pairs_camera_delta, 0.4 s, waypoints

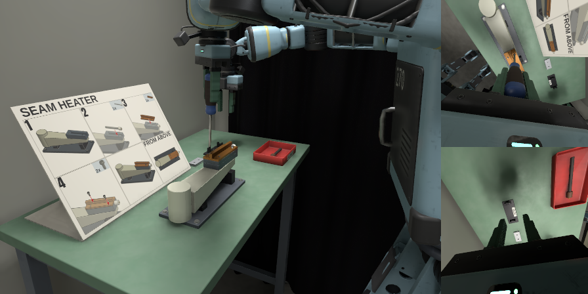R 19 -140 1099, -1 95 32, 88 16 -44, 36. L -23 -128 750, -3 94 33, -41 -31 86, 29. Base. Camera 1239, 1 -94 -33

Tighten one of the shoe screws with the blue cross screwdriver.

R: position x=+0 y=+0 z=+0 | L: position x=-1 y=+4 z=+2 rotation rx=+0.5 ry=-25.0 rz=-9.1 grip=-29 | base forward=+0 left=+0 turn_left=+0.0
